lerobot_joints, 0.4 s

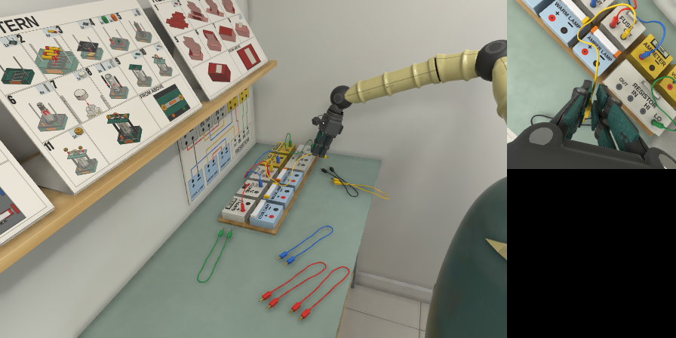R joints 126 46 36 86 132 51 -41, 866 -362 964, 19 29 -94, 83 -55 0, 11. Torso joints 604. Base. Camera 14 616 1647, 69 -52 -51, -63 -77 -6
{"j1.pos": 125.7, "j2.pos": 45.7, "j3.pos": 36.1, "j4.pos": 86.4, "j5.pos": 132.3, "j6.pos": 50.9, "j7.pos": -40.6, "grip.pos": 10, "t1.pos": 604.0, "forward.pos": 0.0, "left.pos": 0.0, "turn_left.pos": 0.0}

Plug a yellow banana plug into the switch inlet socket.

{"j1.pos": 122.3, "j2.pos": 49.3, "j3.pos": 43.4, "j4.pos": 93.4, "j5.pos": 135.7, "j6.pos": 29.8, "j7.pos": -35.5, "grip.pos": 0, "t1.pos": 603.5, "forward.pos": 0.0, "left.pos": 0.0, "turn_left.pos": 0.0}
